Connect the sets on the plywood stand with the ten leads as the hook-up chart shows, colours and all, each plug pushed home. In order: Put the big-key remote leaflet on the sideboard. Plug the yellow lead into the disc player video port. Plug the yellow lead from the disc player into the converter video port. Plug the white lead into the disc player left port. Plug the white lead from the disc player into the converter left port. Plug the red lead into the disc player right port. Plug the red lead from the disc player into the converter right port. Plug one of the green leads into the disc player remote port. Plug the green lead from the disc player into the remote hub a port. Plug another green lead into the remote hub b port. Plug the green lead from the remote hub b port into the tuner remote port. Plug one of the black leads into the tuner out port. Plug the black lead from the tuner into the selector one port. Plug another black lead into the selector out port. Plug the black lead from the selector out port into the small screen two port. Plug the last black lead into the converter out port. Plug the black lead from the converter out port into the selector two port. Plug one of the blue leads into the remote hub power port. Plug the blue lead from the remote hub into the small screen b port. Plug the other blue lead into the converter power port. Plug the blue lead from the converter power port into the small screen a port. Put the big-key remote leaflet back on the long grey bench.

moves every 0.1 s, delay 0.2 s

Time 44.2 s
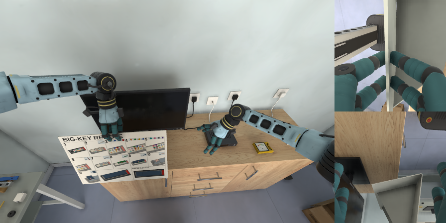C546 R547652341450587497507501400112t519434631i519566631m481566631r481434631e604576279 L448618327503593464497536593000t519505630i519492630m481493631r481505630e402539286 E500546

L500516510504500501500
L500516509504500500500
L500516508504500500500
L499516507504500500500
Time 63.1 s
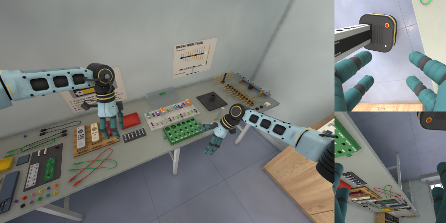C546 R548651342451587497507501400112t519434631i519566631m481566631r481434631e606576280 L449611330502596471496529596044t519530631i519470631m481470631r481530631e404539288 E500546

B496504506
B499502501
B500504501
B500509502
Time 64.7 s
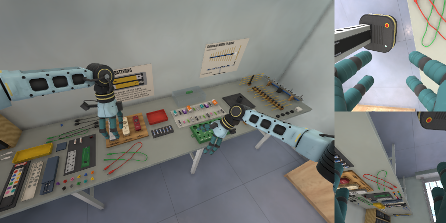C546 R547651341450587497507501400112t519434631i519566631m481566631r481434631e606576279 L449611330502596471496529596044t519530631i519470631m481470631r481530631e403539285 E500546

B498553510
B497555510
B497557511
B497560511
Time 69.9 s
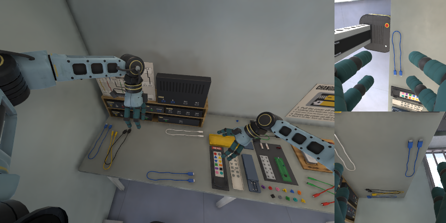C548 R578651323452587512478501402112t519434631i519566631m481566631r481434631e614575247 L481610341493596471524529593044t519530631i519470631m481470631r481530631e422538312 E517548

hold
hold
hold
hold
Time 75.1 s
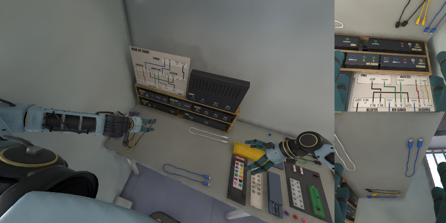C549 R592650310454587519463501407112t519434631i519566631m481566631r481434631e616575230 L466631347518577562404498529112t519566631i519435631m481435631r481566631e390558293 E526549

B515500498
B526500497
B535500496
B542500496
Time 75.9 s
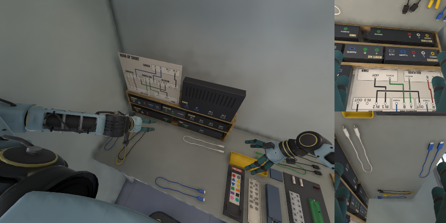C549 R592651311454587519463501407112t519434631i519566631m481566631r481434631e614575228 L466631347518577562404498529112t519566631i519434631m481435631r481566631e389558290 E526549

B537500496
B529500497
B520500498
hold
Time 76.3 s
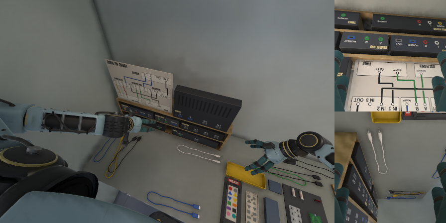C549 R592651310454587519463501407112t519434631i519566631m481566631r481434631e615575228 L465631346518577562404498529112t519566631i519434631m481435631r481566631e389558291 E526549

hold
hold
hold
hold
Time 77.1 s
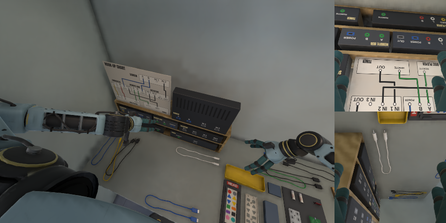C549 R592651310454587519463501407112t519434631i519566631m481566631r481434631e616575230 L466631347518577562404498529112t519566631i519434631m481435631r481566631e390558292 E526549

hold
R499503499e499504502 L500503499e501505501
R500510500e499511502 L500510500e501512501
R500519500e499520502 L500519500e501520501
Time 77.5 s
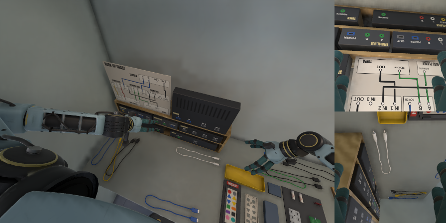C549 R592650311454587519463501407112t519434631i519566631m481566631r481434631e616575230 L466631347518576562404498529112t519566631i519434631m481435631r481566631e390558293 E526549

R500527499e499526502 L500527499e501527501
R500532499e498530502 L500532499e501531501
R500533498e498531502 L500532498e501532501
R500530499e499530502 L500530498e501530501
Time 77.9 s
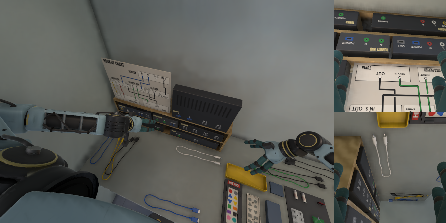C549 R592651310454587519463501407112t519434631i519566631m481566631r481434631e616574230 L466632347518577562404498529112t519566631i519434631m481435631r481566631e390557293 E526549

R500529499e499530501 L499529499e501530501
R500528499e500529501 L499528499e500530501
R499529499e499530501 L499529499e500531500
R499527499e500529501 L500528499e500530500
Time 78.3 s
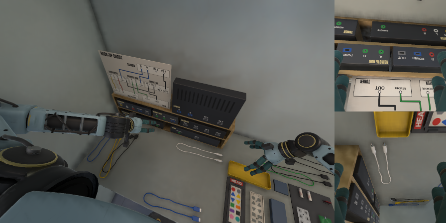C549 R592652311454587519463501407112t519434631i519566631m481566631r481434631e615576231 L466633347518577562404499529112t519566631i519434631m481435631r481566631e391559293 E526549

R499525499e500528500 L500525499e500528500
R500519499e501524500 L500519499e500524500
hold
L500505499
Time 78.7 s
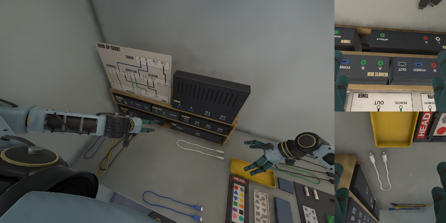C549 R592651311454587519463501407112t519434631i519566631m481566631r481434631e616576231 L466632347518577562404498529112t519566631i519434631m481435631r481566631e390559293 E526549

hold
hold
hold
L491502500t500495500i500505500m500504500r500495500
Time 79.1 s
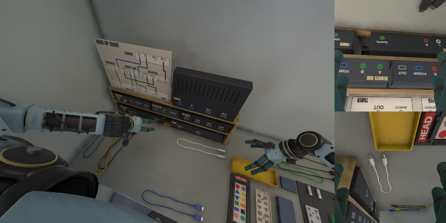C549 R592650311454587519463501407112t519434631i519566631m481566631r481434631e616575230 L466631347518577562404498529112t519566631i519434631m481435631r481566631e390558293 E526549

L481504502t500495502i500508503m500507503r500492503
L468509505t500496500i500504500m500504500r500495500
L458515507t500489499i500511499m500511499r500489499
L454519509t500491499i500508499m500508499r500491499
L454523509t500490499i500509499m500509499r500490499
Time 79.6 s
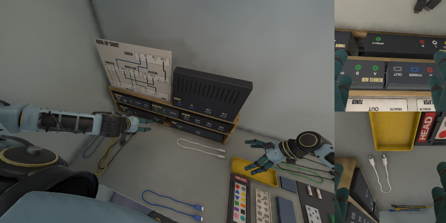C549 R592651311454587519463501407112t519434631i519566631m481566631r481434631e616575230 L461632348518577562404499529106t519562632i519439632m481439633r481560632e389555291 E526549

R500500499 L457525510t500488500i500510500m500510500r500489500
L460527511t500488500i500511500m500511500r500489500
L462527511t500488500i500511500m500511500r500488500
L463528510t500488500i500511500m500511500r500489500
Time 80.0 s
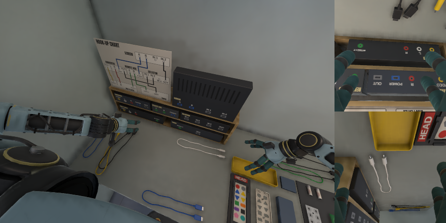C549 R592650311454587519463501407112t519434631i519566631m481566631r481434631e616575231 L447639351518576562404499529082t519548631i519450631m481450631r481549631e387549287 E526549

L466530509t500488500i500511500m500511500r500488500
L469533507t500488500i500511500m500511500r500488500
L471537506t500488500i500512500m500512500r500488500
L472539504t500495500i500512500m500512500r500488500
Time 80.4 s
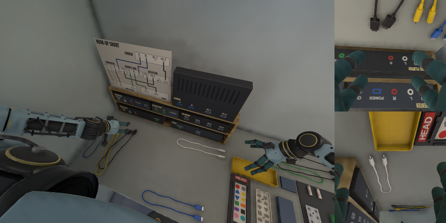C549 R592651311454587519463501407112t519434631i519566631m481566631r481434631e616575230 L434650356518576562404499529050t519531631i519464632m481464632r481534631e387552288 E526549

L476536502t500495500i500508500m500507500r500494500
L482529501t500497500i500506500m500506500r500495500
L489518501t500495499i500506498m500507498r500494498
Lt500491498i500513496m500514496r500487496
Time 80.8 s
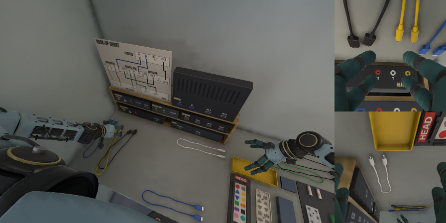C549 R592651311454587519463501407112t519434631i519566631m481566631r481434631e616575230 L426662357518576562404499529030t519522631i519476632m481476632r481522631e389558290 E526549

Lt500500501i500502500m500502500r500499500
Lt500503501m500498501r500503501
hold
hold
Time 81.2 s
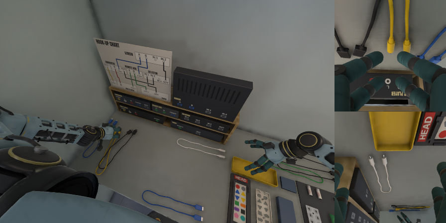C549 R592651311454587519463501407112t519434631i519566631m481566631r481434631e616575230 L424665358518577562404499529015t519516630i519485629m481485629r481514629e389559291 E526549

L500500499502500500500t500500499m500499500r500501500
L500501499504501499500t500499500i500501500m500501500
L500503499508501498500t500495499i500506498m500506498r500494499
L501505500510501497500t500496500i500503500m500503500r500497500
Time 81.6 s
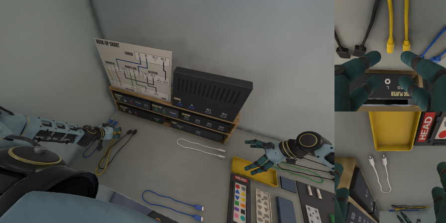C549 R592651311454587519463501407112t519434631i519566631m481566631r481434631e616575230 L424665358518576562404498529023t519520631i519481631m481480631r481520631e389560291 E526549

L502506500512502496500t500495499i500509498m500508498r500492498
L502506500512502496500t500499501i500500501m500501501r500499501
L502505500511502497500t500497499i500504499m500504499r500495499
L501503500509501497500t500501501i500497501m500498501r500502501
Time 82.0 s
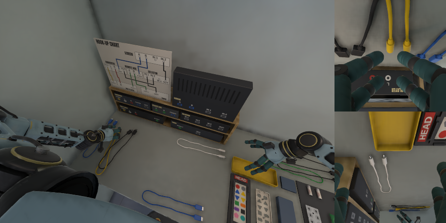C549 R592651311454587519463501407112t519434631i519566631m481566631r481434631e616575230 L424667358520570569405498530014t519516631i519485630m481485630r481516630e390562291 E526549

L501502499506501498500
hold
hold
L501499499
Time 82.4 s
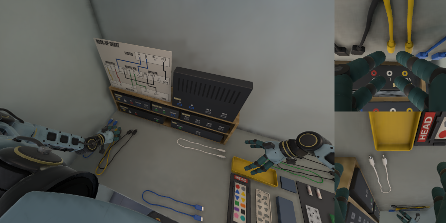C549 R592651311454587519463501407112t519434631i519566631m481566631r481434631e616575230 L424668359524561575405498532014t519515631i519485631m481486631r481515631e391566291 E526549

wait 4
L500500499
L500501499
L500503499
L499504499
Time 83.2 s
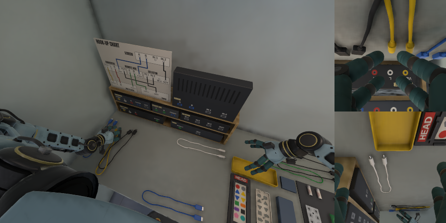C549 R592651311454587519463501407112t519434631i519566631m481566631r481434631e616575230 L424668359524561576405498532015t519516631i519485631m481485631r481516631e391567291 E526549

L499505499
L499505499
L500506499
L500506500
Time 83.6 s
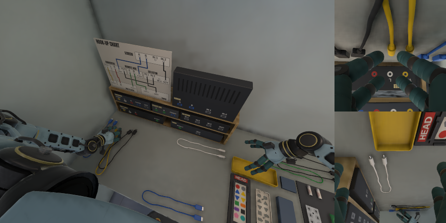C549 R592651311454587519463501407112t519434631i519566631m481566631r481434631e616575230 L424669359524561576405498532015t519516631i519485631m481485631r481516631e391568292 E526549

L500505500501500500500
L500504499
L500503499
hold
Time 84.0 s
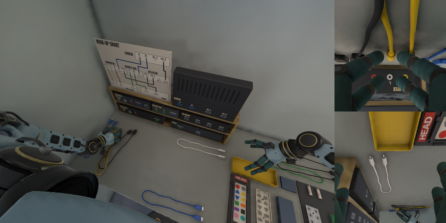C549 R592651311454587519463501407112t519434631i519566631m481566631r481434631e616575230 L424671359524560576405498532015t519516631i519485631m481485631r481516631e392570292 E526549

L500499499
hold
Lt500500499
hold
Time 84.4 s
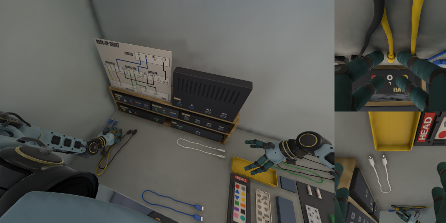C549 R592651311454587519463501407112t519434631i519566631m481566631r481434631e616575231 L424672359524560576405498532015t518516631i519485631m481485631r481516631e392570292 E526549

hold
hold
hold
Lt500497500i500503500m500503500r500497500
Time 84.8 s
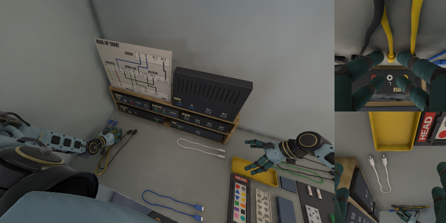C549 R592651311454587519463501407112t519434631i519566631m481566631r481434631e616575230 L424672359524560576405498532015t518515630i519484631m481485631r481516631e392570292 E526549

L500500499t500496499i500508497m500508497r500492497
Lt500497501i500503500m500503500r500497500
Lt500495498i500510496m500510496r500490496
Lt500500501i500499502m500498502r500501502
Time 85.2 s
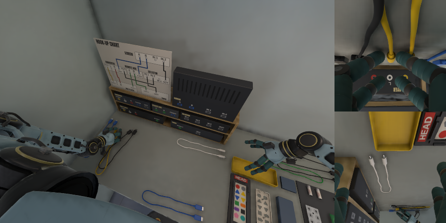C549 R592651311454587519463501407112t519434631i519566631m481566631r481434631e616575230 L424672359524560576405498532008t518513630i519489630m481489630r481511630e392570292 E526549

Lt500495499i500507498m500507498r500493498
Lt500495498
Lt500491496i500513494m500512494r500488494
Lt500490495i500516492m500514493r500486493
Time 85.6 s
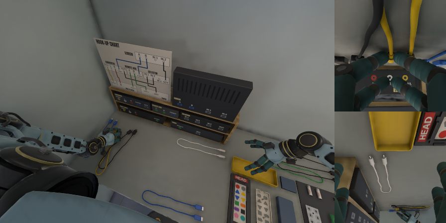C549 R592651311454587519463501407112t519434631i519566631m481566631r481434631e616575230 L424672359524560576405498532004t518511630i519491630m481492630r481508630e392570292 E526549

Lt500490496
Lt500492497i500513494m500511495r500489495
L500500499t500496499i500506497m500504498r500496498
Lt500498499i500504498m500503499r500497499
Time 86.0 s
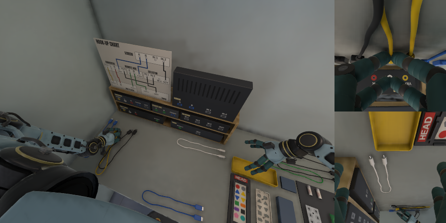C549 R592651311454587519463501407112t519434631i519566631m481566631r481434631e616575230 L424672359524560576405498532000t518508629i519493629m481495629r481506629e392570292 E526549

hold
Lt500497499
hold
L500496499
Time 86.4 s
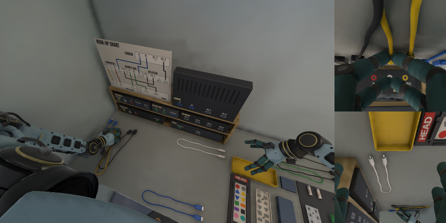C549 R592651311454587519463501407112t519434631i519566631m481566631r481434631e616575231 L424672359524560576405498532000t518509630i519493629m481494629r481507629e392570292 E526549

L500492500
L501487502
L502485504
L503484505i500503499m500505498r500495498
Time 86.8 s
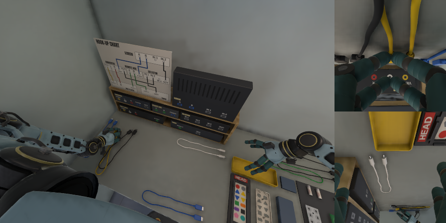C549 R592651311454587519463501407112t519434631i519566631m481566631r481434631e616575230 L424671359524560576405498532000t518508629i519494629m481494629r481507629e392569292 E526549

L503485505t500497499i500504498m500507497r500494497
L500502498t500499502i500499503m500501502r500499502
hold
Lt500498501i500500502m500502501
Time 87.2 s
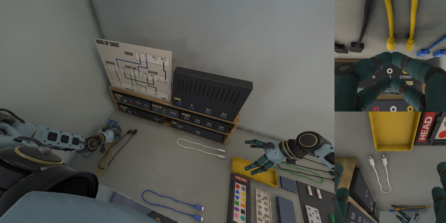C549 R592651311454587519463501407112t519434631i519566631m481566631r481434631e616575230 L425667361524560576405498532000t518506629i519496628m481494629r481507629e391566291 E526549

Lt500497499i500503499m500505498r500495498
Lt500490495i500515493m500516492r500484492
Lt500490495i500516492m500517491r500483491
Lt500503501i500502499m500504499r500496499
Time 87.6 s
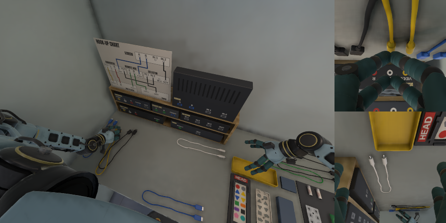C549 R592651311454587519463501407112t519434631i519566631m481566631r481434631e616575230 L425669360524560576405498532000t518505630i519495630m481494631r481506631e391568291 E526549

Lt500528507i500475507m500476506r500523506
Lt500547505i500450505m500460506r500549504
Lt500550500i500443500m500452502r500556499
Lt500530497m500464498
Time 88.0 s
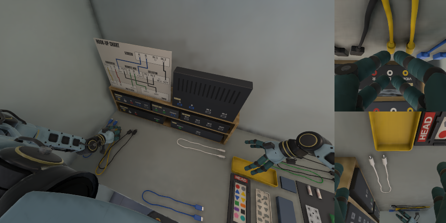C549 R592651311454587519463501407112t519434631i519566631m481566631r481434631e616575230 L425669360524560576405498532018t518520636i519486634m481485634r481515634e391568292 E526549

Lt501520494i500477494m500472494r500522494
Lt501510496m500483495
hold
Lt500493499i500506499m500504498r500493499
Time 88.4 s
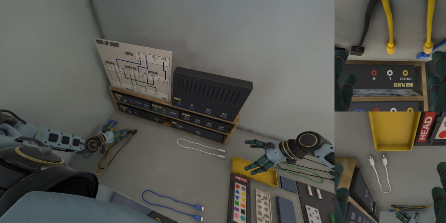C549 R592651311454587519463501407112t519434631i519566631m481566631r481434631e616575230 L425669360524560576405498532109t519563633i519437632m481441634r481563632e391568292 E526549

Lt500488500i500511500m500510499r500488500
Lt500488500i500511500m500511500r500488500
Lt500488500i500511500m500511500r500488500
Lt500488498i500511500m500511500r500489499
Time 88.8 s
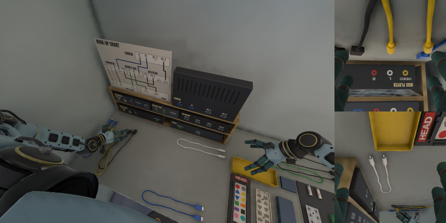C549 R592651311454587519463501407112t519434631i519566631m481566631r481434631e616575230 L425669360524560576405498532098t519556631i519443632m481443631r481557631e391568292 E526549

Lt500488493i500511497m500511497r500488494
Lt500485485i500511491m500511491r500487487
Lt500485484i500514485m500514485r500483483
Lt500493491i500515484m500515484r500487486
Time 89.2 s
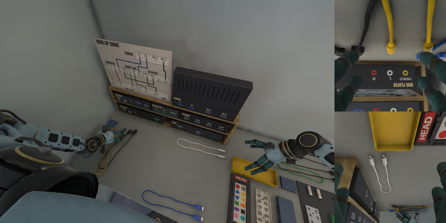C549 R592651311454587519463501407112t519434631i519566631m481566631r481434631e616575230 L425669360524560576405498532065t519538624i519457629m481457629r481541626e391568292 E526549

Lt500495495i500508490m500508490r500495494
Lt500498497i500505494m500505494r500497496
Lt500499499i500499500m500499500r500499499
Lt500496498i500505499m500505499r500493497
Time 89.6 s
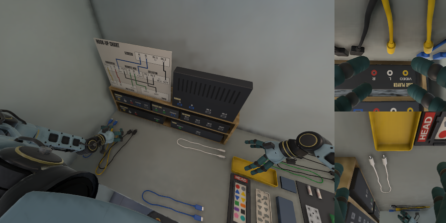C549 R592651311454587519463501407112t519434631i519566631m481566631r481434631e616575230 L425669360524560576405498532043t519529614i519470615m481470615r481529614e391568292 E526549

Lt500499500i500501500m500501500r500499500
Lt500497499i500505498m500505498r500496499
Lt500501500i500500498m500500498r500502500
hold
Lt500502500
hold
Lr500501500
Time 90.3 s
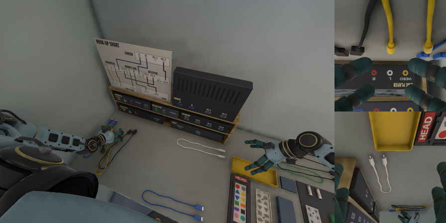C549 R592651311454587519463501407112t519434631i519566631m481566631r481434631e616575230 L425669360524560576405498532038t519527612i519473612m481473612r481527612e391568292 E526549

hold
Lt500497497i500502497m500502497r500498497
hold
Lt500497498i500502498m500502498
Lt500499500r500499500
Lt500496499i500505498m500505498r500495498
Lt500499500i500501500m500501500r500499500
Lt500496498i500506497m500506497r500494497
Lt500501500i500500501m500500501r500501500
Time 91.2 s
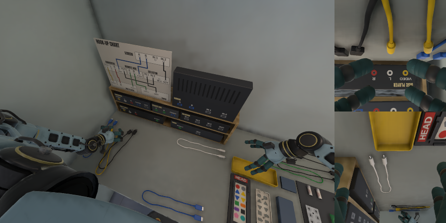C549 R592651311454587519463501407112t519434631i519566631m481566631r481434631e616575230 L425669360524560576405498532030t519523609i519476609m481476609r481523609e391568292 E526549

Lt500501500i500499500m500499500r500501500
Li500498501m500498501r500502501
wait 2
Lt500495500i500505500m500505500r500495500
hold
Lt500499500i500501500m500501500r500499500
Lt500497498i500506497m500506497r500495497
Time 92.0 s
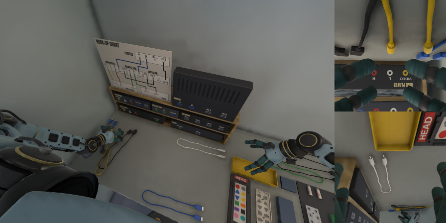C549 R592651311454587519463501407112t519434631i519566631m481566631r481434631e616575230 L425669360524560576405498532026t519521609i519479609m481479609r481521609e391568292 E526549

Lt500499500i500501500m500501500r500499500
Lt500497499i500505498m500505498r500495498
Lt500500501i500499501m500499501r500500501
hold
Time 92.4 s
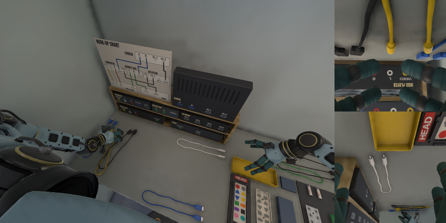C549 R592651311454587519463501407112t519434631i519566631m481566631r481434631e616575230 L425669360524560576405498532019t519518608i519483608m481483608r481518608e391568292 E526549

hold
Li500500501m500500501
Lt500497499i500504498m500504498r500496498
Lt500499500i500501500m500501500r500499500
Lt500496498i500505497m500505497r500495497
Lt500500501i500500501m500500501r500500501
Lt500497499i500505498m500504498r500496498
Lt500501501i500499501m500499501r500501501
Lt500500501i500499502m500499502r500501502
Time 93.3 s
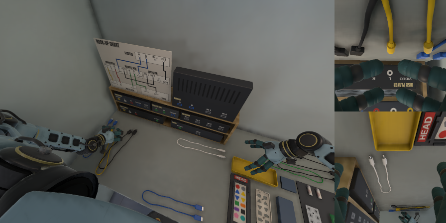C549 R592651311454587519463501407112t519434631i519566631m481566631r481434631e616575230 L425669360524560576405498532012t519515608i519487607m481486607r481514607e391568292 E526549

Li500498502
Lm500499501
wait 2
L502491497501502503500t500502500i500498500m500498500r500502500
L505482495503505506500t500505500i500494500m500495500r500505500
L509470493505508510500t500505500m500495500r500505500
L512462492507512514500t500505500i500495500m500495500r500505500
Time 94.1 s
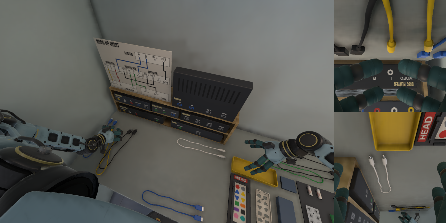C549 R592651311454587519463501407112t519434631i519566631m481566631r481434631e616575230 L425666359524560576406495533018t519517609i519483609m481483609r481517609e391566291 E526549

L512463493508513516500t500504500i500495500m500495500r500505500
L511470494508514518500t500504500i500495500m500495500r500505500
L510478494508514518500t500503500
L508485495508514519500t500503501i500497501m500497501r500503501
